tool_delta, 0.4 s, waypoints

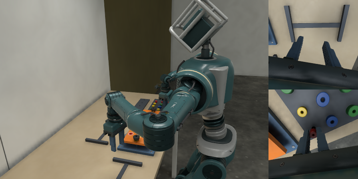R 195 651 1429, -1 100 -1, 57 1 82, 17. L -89 533 804, 0 100 1, -54 0 -84, 47. Base. Camera 699, -1 34 94, 100 4 0

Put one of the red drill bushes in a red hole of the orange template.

R499469435500499486491 B500500500
